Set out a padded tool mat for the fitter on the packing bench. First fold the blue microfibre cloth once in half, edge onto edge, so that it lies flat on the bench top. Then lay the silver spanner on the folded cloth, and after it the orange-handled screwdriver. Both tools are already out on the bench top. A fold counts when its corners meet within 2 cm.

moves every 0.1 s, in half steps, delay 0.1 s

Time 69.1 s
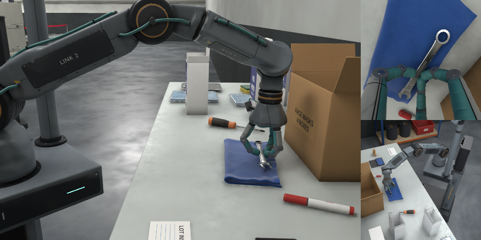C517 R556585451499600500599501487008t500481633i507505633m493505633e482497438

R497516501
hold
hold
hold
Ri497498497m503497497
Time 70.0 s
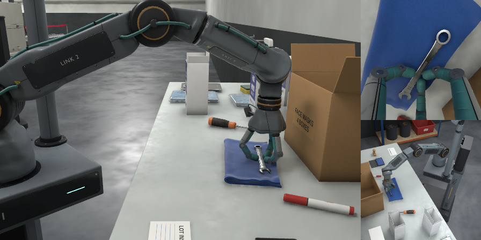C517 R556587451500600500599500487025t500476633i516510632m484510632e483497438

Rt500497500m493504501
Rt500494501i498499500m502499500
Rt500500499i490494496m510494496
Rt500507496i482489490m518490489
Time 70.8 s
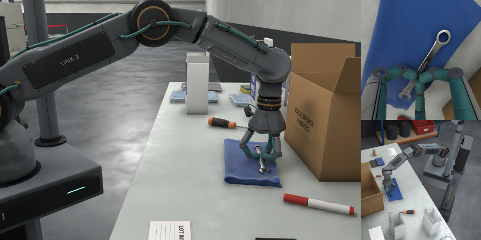C517 R556587451500600500599500487006t500483628i508502625m493502625e483497438

hold
hold
hold
R498492499
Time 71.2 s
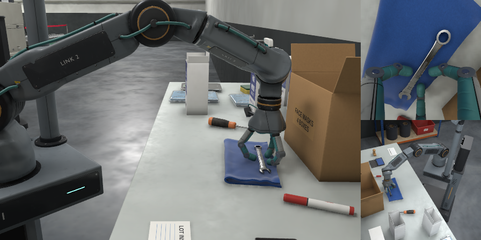C517 R556587451500600500599500487037t500473633i523513632m478513632e483497438

R498484499
R498468499
R498452499
R498438499
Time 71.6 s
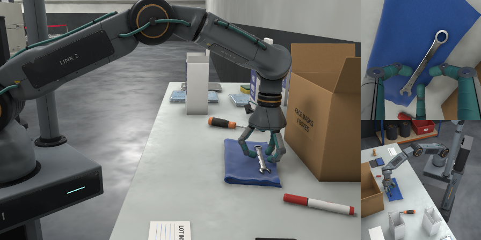C517 R556583451500600500599500487037t500473633i523513632m477513632e482495438

R498430499
R498432499
R498446499
R498464499
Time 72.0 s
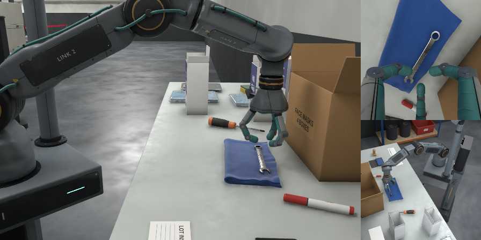C517 R556572451500600500599500487037t500473633i523513632m477513632e480492437

hold
hold
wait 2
Rt500498502i502502502m497501502
Rt500487510i512507510m487507510
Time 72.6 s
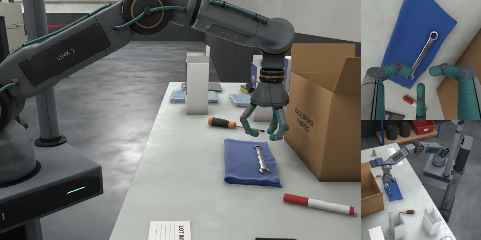C517 R556570451500600500599500487038t500473633i523513633m477513633e480491437

Rt500467515i530517516m470517516
Rt500454512i540523513m461523513
Rt500463505i536521505m465521505
Rt500476499i522513499m478513499
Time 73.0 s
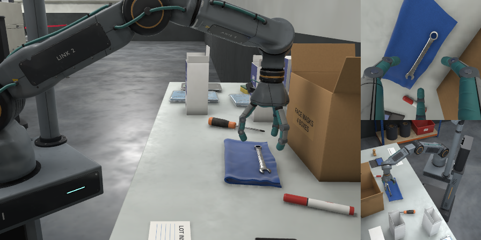C517 R556570451500600500599500487125t500429649i561535649m439535649e480491437

Rt500489498
hold
Ri501501499
hold
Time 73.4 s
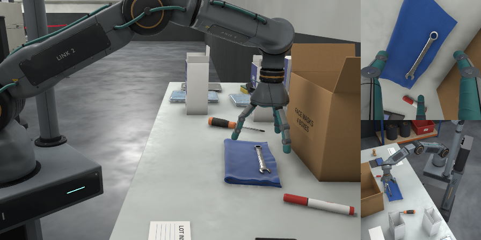C517 R556570451500600500599500487142t500418647i570541647m429541647e480491437

R495496504500498500500t500512500i490494500m510494500
R495492511500494500500i490494500
R492484526501488498500t500511499i491494499
R488476543501478498500t500507499i492495499m508496499
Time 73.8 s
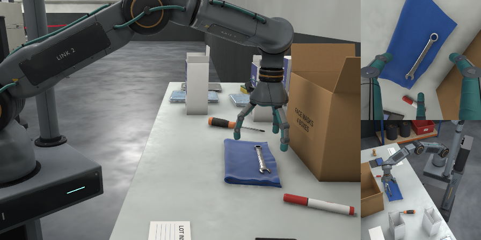C517 R555569452500600500599500489126t500429647i561536647m439535648e480491438

R482468561501468498500t500506499i491495499m508495499
R478466577501460498500t500505500i490494500m509495499
R476468591501456496500t500506500i489494500m509494500
R474476597501454496500t500507500i489494500m511494500
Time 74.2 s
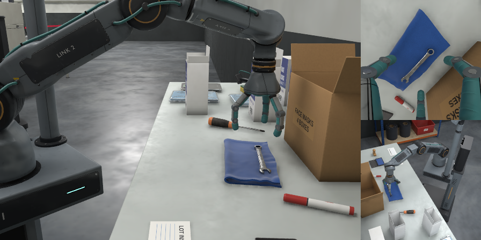C517 R552564465501600501599499512104t500437647i550529646m449530646e476488444

R474484601501454496500t500508500i489494500m511494500
R474492601502454497500t500508500i489494500m510494500
R474496601502454497500t500508500i496497500m509495500
R474498601501454496500t500508500i496497500m504497500
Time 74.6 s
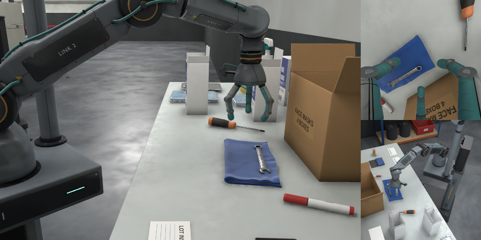C517 R548562483503600502592496539079t500447647i538522646m461523647e473488453

R473498603501452496500t500508500i497498500m504498500
R473498603501452496500t500501500i498499500m502499500
R474498601501454496500t500508499i487493497m513493497
R474502601499454497500t500505500i499500500m501499500
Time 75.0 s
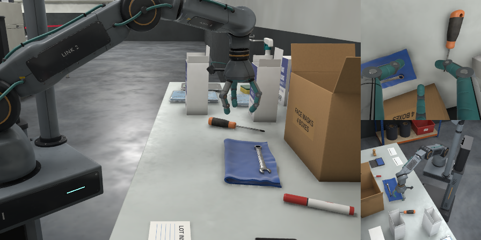C517 R544562502505600503577494564068t500453646i535520646m466520646e471492463

R474506601501454496500
R475514599501454496500t500502500
R475518592502456494500t500501500
R477522582502460494500m499501500
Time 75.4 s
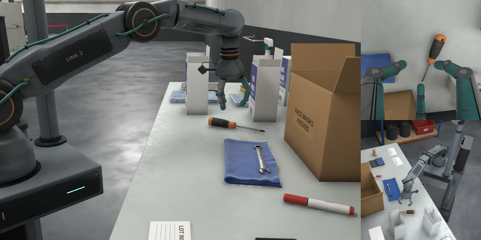C517 R540564519507600504556493583065t500458646i535520646m465520647e470500472

R483520564502468494500
R488516545502478497500
R493508527501486498500
hold
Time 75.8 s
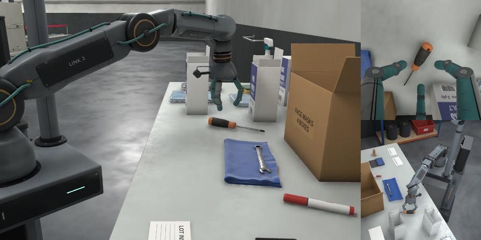C517 R537567529508599506542491590066t500459646i535520646m465520647e469505478

hold
R497498498
hold
hold
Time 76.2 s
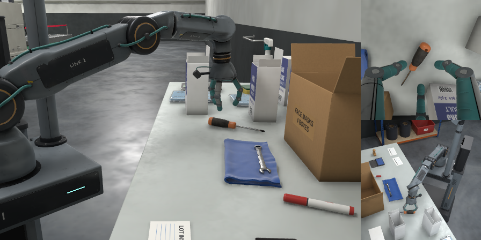C517 R537567529508599506541491591066t500459646i535520646m465520647e469506478

hold
R499506497
R501518498
R503536499501500498500
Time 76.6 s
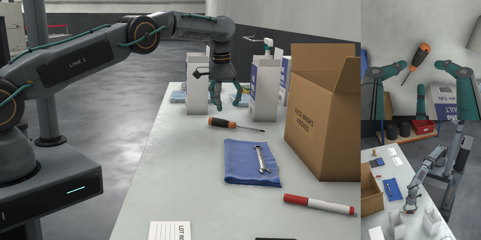C517 R537569529508599506541491591066t500459646i535520646m465520647e469506478

R504550501
R504552501
R504548501
R502542501
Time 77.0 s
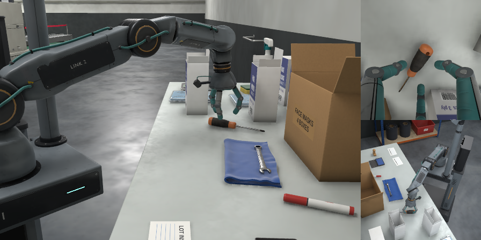C517 R538578530509599506541491591066t500459646i535521646m465520647e470509478

R500536500500500500500
R500532500
R501526498
R501514498
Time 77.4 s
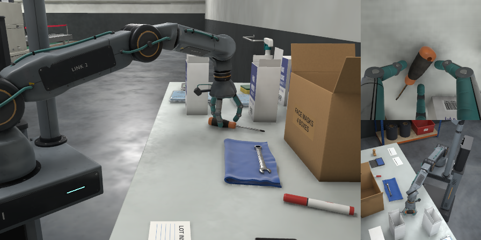C517 R539584530508599506541491591066t500459646i535521646m465520647e471512479

R501504498500500500500
hold
hold
hold
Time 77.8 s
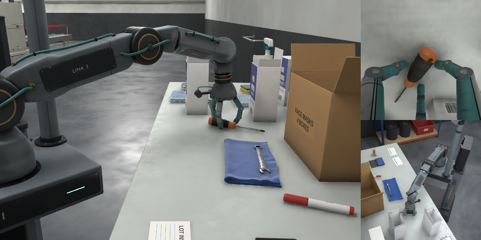C517 R539585530508599506541491591066t500459646i535521646m465520647e471513479

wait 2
Rt500504500i496497500m504497500
hold
Rt500504500m504498500
Rt500504500i496498500m504498500
Rt500504500i496498500m504498500
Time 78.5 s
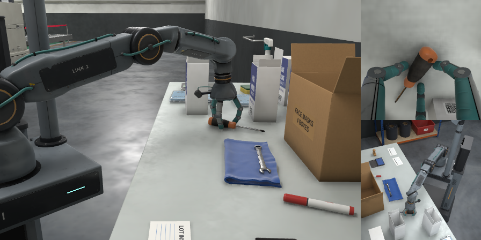C517 R539585530508599506541491591057t500463646i531518646m468518647e471513479

Rt500504500i496498500m504498500
Rt500504500i496498500m504498500
Rt500504500i496498500m504498500
Rt500504500i496498500m504498500
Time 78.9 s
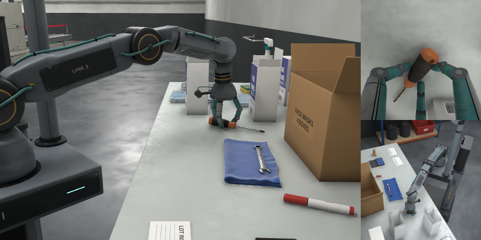C517 R539585530508599506541491591048t500467646i527516646m473516647e471513479

Rt500499500i496497500m504498500
Ri496497500m504497500
Ri495497500m504497500
Ri495497500m504497500
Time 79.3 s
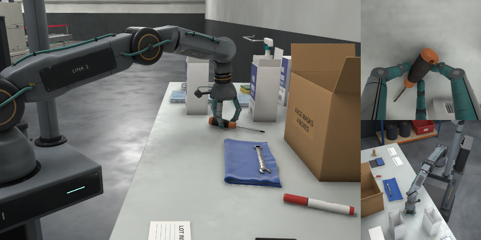C517 R539585530508599506541491591042t500467647i524514647m477513647e471513479

Ri495497500m504498500
Ri495496499m504498500
Ri495496499m504498500
Ri499499499m504498500
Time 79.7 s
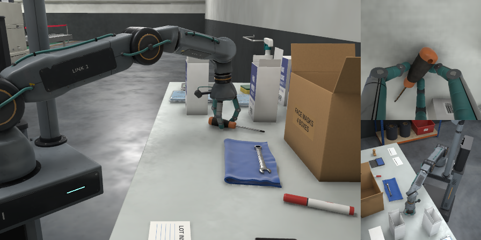C517 R539585530508599506541491591036t500466647i519512647m482510647e471513479

Rm505497500
Rm505497500
Rt500506498i491495496m507496496
Rt500513496i484490493m513492492
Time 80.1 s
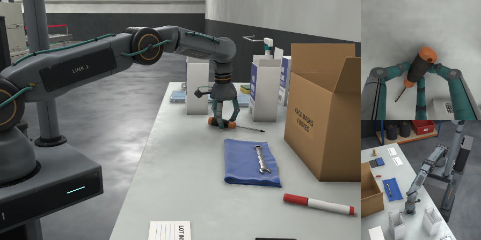C517 R539585530508599506541491591034t500466647i519511646m485509648e471513479

Rt500519494i479488489m518488488
Ri485490492m515489490
Rt500519493i491490494m511488492
R498498499i496491497m507488494
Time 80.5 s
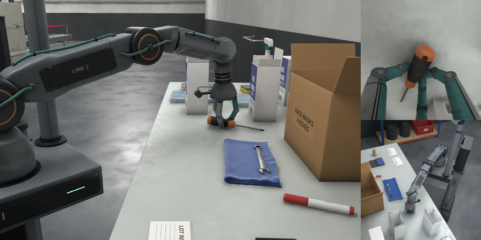C517 R539585530508599506541491591020t500467646i507508642m493508643e471513479

Ri497490496m506487494
hold
Rt500518494i497489496m505486494
R498498496
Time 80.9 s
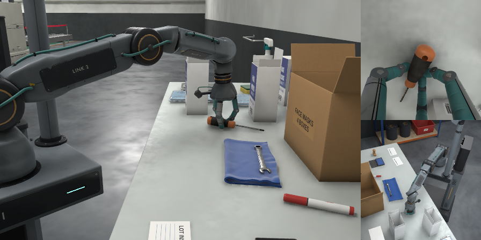C517 R539585531508599506541491591020t500467646i508508643m493508643e471513479

Ri498489497m505485494
hold
Rt500519493i498489497m503485494
hold
Ri499489497
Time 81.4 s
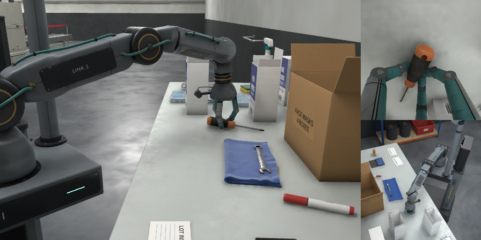C517 R539585530508599506541491591020t500466647i508507643m492506643e471513479

Ri500490498m502485495
hold
Ri501489497
hold
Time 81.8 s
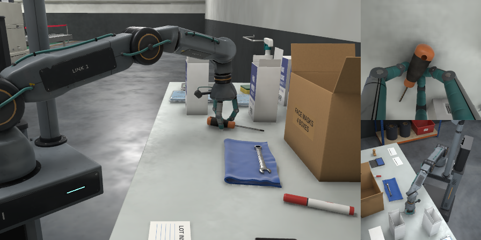C517 R539585530508599506541491591021t500465647i508506643m492506643e471513479

hold
Rt500521492i502489498m502487495
hold
R498490499
R497482498
R497472498501500498500
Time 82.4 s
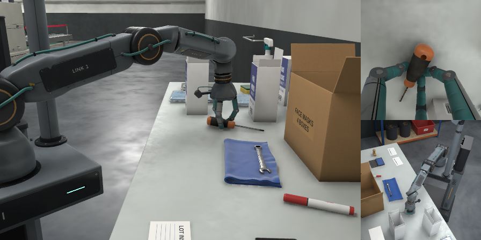C517 R539584530508599506541491591021t500465647i509505643m492506643e471513479

R495462497
R496446495502500497500
R496432492502502497500
R496432481501508498500
